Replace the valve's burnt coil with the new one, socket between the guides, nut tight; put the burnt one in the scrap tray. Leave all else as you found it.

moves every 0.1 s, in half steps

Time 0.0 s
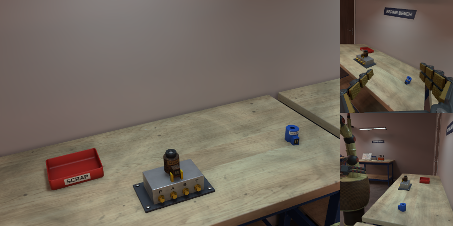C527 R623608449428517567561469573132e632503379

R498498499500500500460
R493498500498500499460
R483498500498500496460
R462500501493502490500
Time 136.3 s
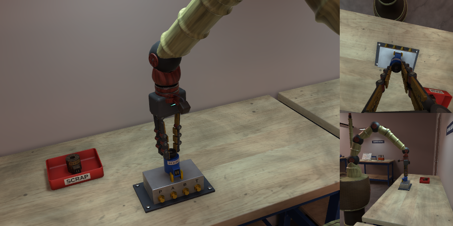C527 R495639468500600503413501452031e550507400

R508498486493608500500
R506498485494608501500
R505498484494582501500
R503498485494554501500
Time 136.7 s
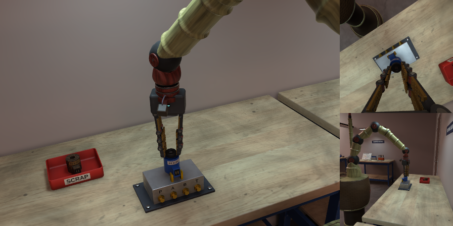C527 R495639468500600502401500516031e550507400

R503498485494540501500
R502498484494538501500
R502498484496536502500
R501498486496542502500
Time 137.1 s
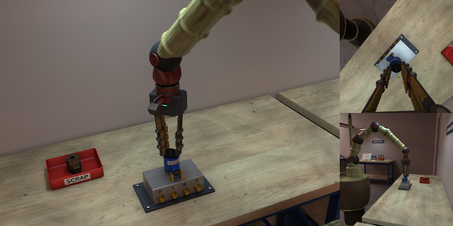C527 R495639468500600502408500540031e550507400

R501498486496566502500
R501498486496594502500
R498498486496608502500
R498498486496612502500
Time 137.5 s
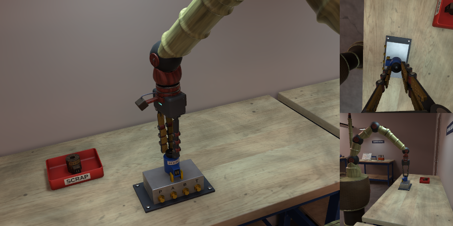C527 R496639467501600501457499590031e549507401

R497498488496612502500
R496498489496612502500
R497498490496612502500
R496498492496606502513
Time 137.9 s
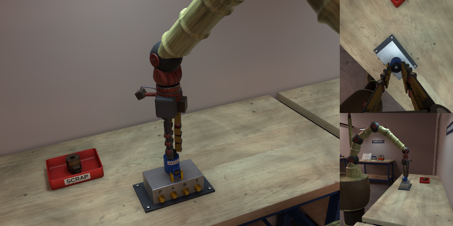C527 R496639466501600501537499593031e549507401

R498498493499572502500
R496498495499534502500
R496498495496512502500
Re493500512
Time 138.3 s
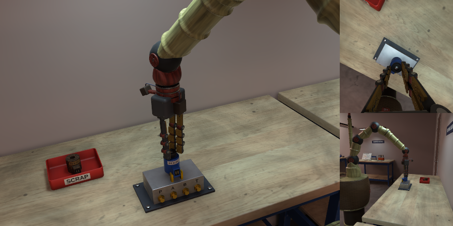C527 R495639466501600500559500581036e549507401

hold
hold
hold
hold
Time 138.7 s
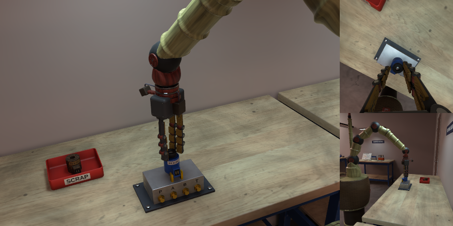C527 R495639466500600500559500581044e549507401

hold
hold
R503496502
hold
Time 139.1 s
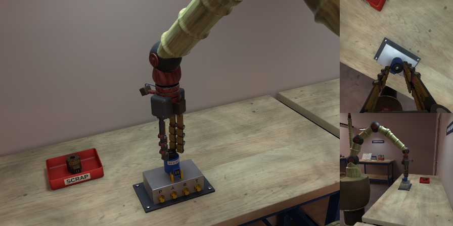C527 R495639466500600499559500581044e549507401

hold
hold
R504498498502454501500
R503498500502408501500
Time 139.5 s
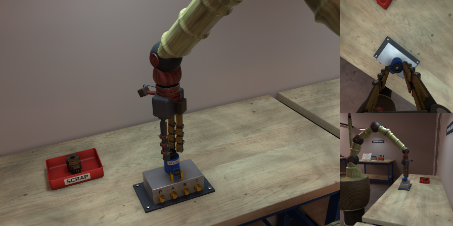C527 R495639466500600500540500592044e549507401

R503496500502388501500
R503496500500388500500
R504496498500388500500
R503498500502386501500
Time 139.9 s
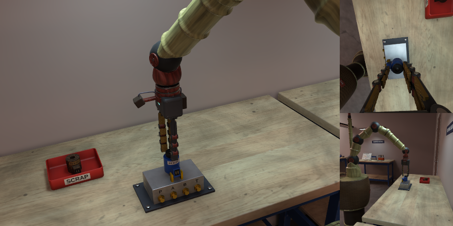C527 R495639466500600500460500591044e549507401

R503498500502386501500
R503496500500388500500
R503496500500388500500
R503498500502388501500
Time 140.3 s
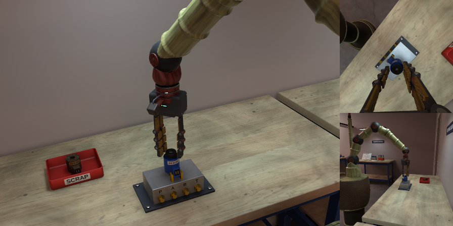C527 R495639466500600500405500532044e549507401

R503498500502388501500
R503496500500386500500
R503496500500386500500
R503498500502388501500
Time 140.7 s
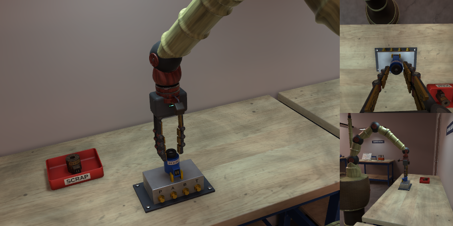C527 R495639466500600500412500452044e549507401

R503498500502388501500
R504496498500388500500
R503496500500386500500
R503496500502386501500
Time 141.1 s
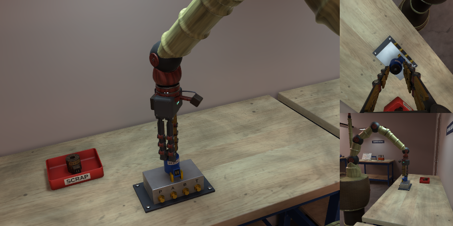C527 R495639466500600500466500406044e549507401

R503498500502388501500
R503496500502388501500
R503496500502388501500
R503496500502388501500
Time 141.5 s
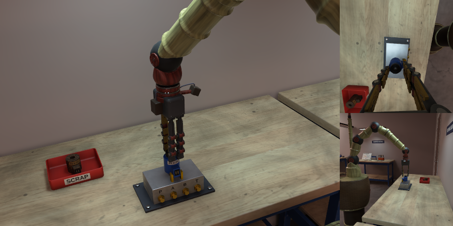C527 R495639466500600500555500416044e549507401

R503498500500386500500
R501498498500386500500
R501498498502388501500
R503496500502388501476
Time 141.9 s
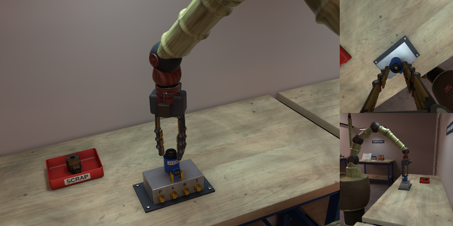C527 R495639466500600500599500484044e549507401

R503496500502388501500
R503496500502394501500
R503496500500432500500
Re493498510
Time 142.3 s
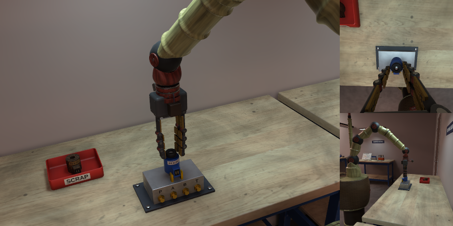C527 R495639466500600500590500543037e549507401

hold
hold
hold
hold
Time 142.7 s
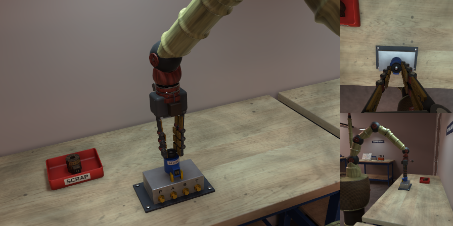C527 R495639466500600500590500543031e549507401

R501498498500546500500
R501498498500590500500
R503498500500610500500
R503498500500612500500
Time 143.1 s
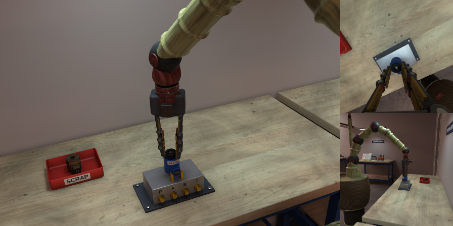C527 R495639466500600500598500483031e549507401

R506498499500612500500
R506498499500612500500
R507498498498612499500
R508498499497612500500
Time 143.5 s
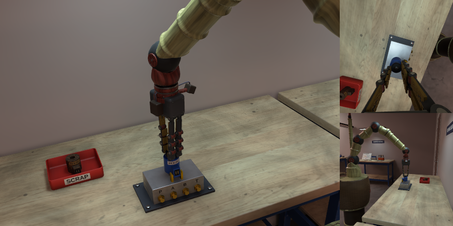C527 R494639466500600501555500416031e549507401

R510498497497612500500
R511498496498612499500
R509498494498612499500
R510498493497612498500
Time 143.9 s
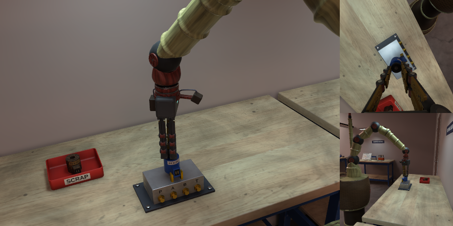C527 R494639467499600501476501403031e549507401

R510498493497612498500
R510498490496612499500
R510498490496612499500
R508498489496612499500
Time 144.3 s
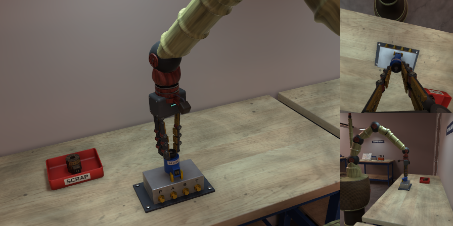C527 R495639467500600502413501451031e549507401

R508498489494612501500
R507498488494612501500
R507498488494612501500
R504498488494612501500
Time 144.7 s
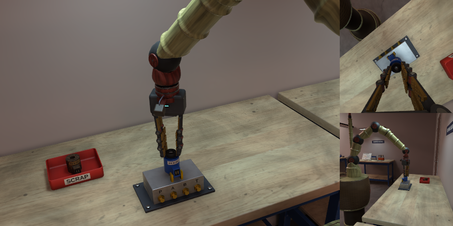C527 R495639467501600502405500531031e549507401

R504498488496612502500
R502498487496612502500
R501500488496612502500
R500500490498612503500
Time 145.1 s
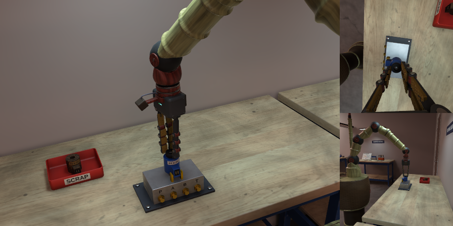C527 R496639467501600501448500586031e549507401

R500500490499612502500
R499500492497612500500
R499500492497612500500
R498500493499606502513
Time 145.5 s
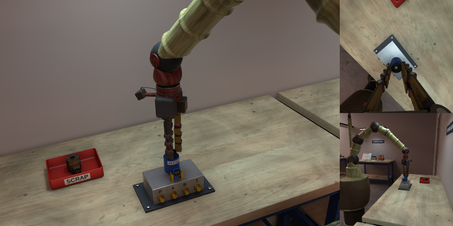C527 R496639466501600501537499593031e549507401

R499500494499574502500
R498498496497536500500
R500498497497512500500
hold
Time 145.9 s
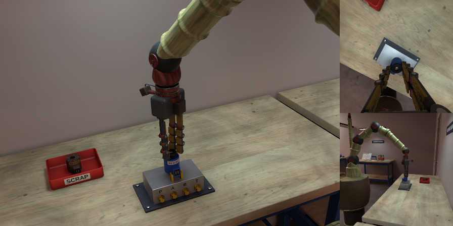C527 R495639466501600500559500580040e549507401

hold
hold
hold
hold
hold
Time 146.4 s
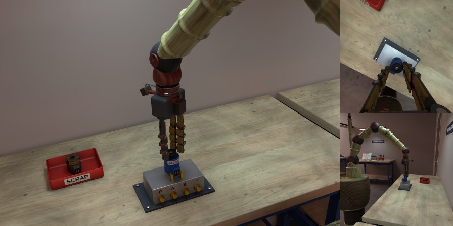C527 R495639466500600500559500581044e549507401

R501498498500456500500
R501498498502412501500
R503496500502394501500
R503496500500394500500
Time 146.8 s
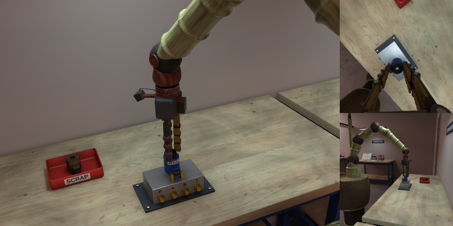C527 R495639466500600500513500599044e549507401

R503496500500394500500
R503498500500392500500
R503496500502392501500
R504496498502394501500
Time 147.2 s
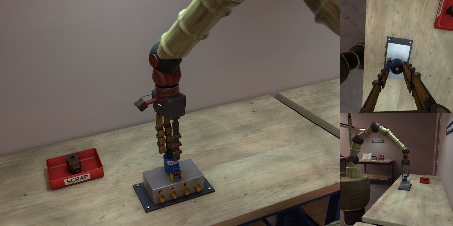C527 R495639466500600500439500579044e549507401

R504496498500394500500
R503496500500394500500
R502496501500394500500
R503496500500392500500
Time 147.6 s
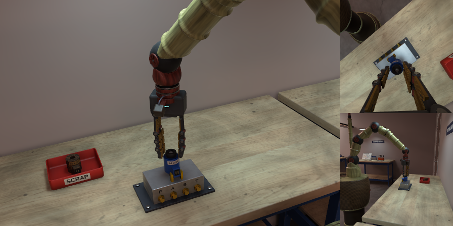C527 R495639466500600500403500523044e549507401

R503498500500392500500
R503498500502394501500
R503496500502394501500
R503496500500394500500
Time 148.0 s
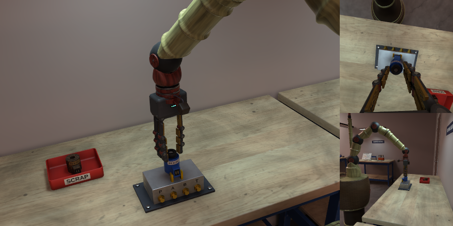C527 R495639466500600500420500440044e549507401

R503496500500392500500
R503498500500392500500
R503496500502394501500
R503496500502394501500
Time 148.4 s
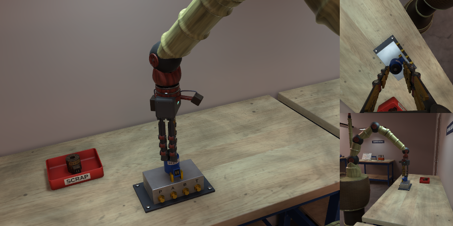C527 R495639466500600500486500401044e549507401

R503496500502394501500
R503498500500394500460
R503498500500392500460
R503496500500400500460
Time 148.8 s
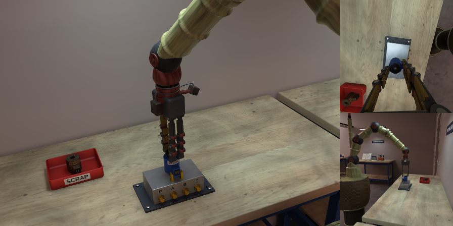C527 R495639466500600500552500415044e549508401

R503496500502436501500
R503496500502476501460
R504496498500496500464
R506496495
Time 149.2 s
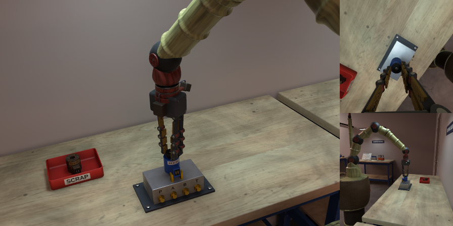C527 R495639466500600500581500441031e549507401

hold
hold
R506496495498542499500
R506496495498582499500
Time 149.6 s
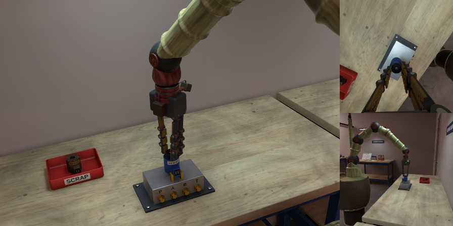C527 R495639467500600500574500433031e549507401

R506496495498600499500
R506496495497600500500
R506496495497600500500
R508498493497602500500
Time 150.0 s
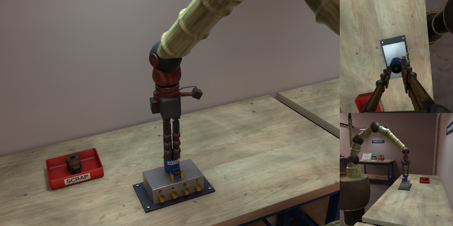C527 R495639467499600501521501402030e550507401

R508498493497602498500
R508498493496600499500
R508498493496600499500
R506498492496602499500
